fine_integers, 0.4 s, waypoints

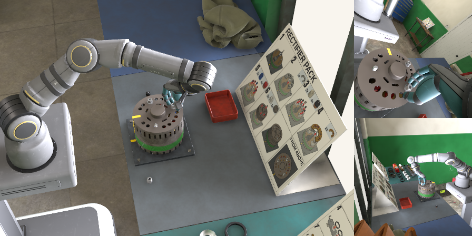R 498 8 133, 0 0 -100, -48 88 0, 21, tips 13 22 104, 20 56 105, 6 56 105. Base. Camera 315 -1001 1279, 12 64 -76, 98 -21 -2
49781,795,13346,7701,-30450,36,2124,1270,2200,10440,1982,5577,10477,561,5590,10525,0,0,0

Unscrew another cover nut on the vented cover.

49688,755,14306,5295,-30955,50,2144,1277,2103,10444,1978,5570,10479,565,5592,10521,0,-4,0
